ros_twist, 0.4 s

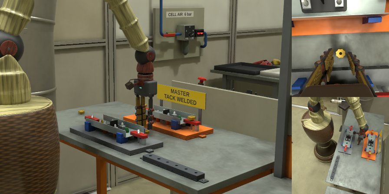R 580 25 42, 0 0 -100, 23 -97 0, 40. Base. Camera -264 -1592 530, 45 87 -20, 89 -46 0

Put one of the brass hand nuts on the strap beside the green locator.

twist: {linear: {x: 0.000, y: -0.001, z: -0.030}, angular: {x: 0.00, y: 0.00, z: 0.00}}
gripper: {position: 0.040}
cmd_vel: {linear: {x: 0.000, y: 0.000}, angular: {z: 0.000}}
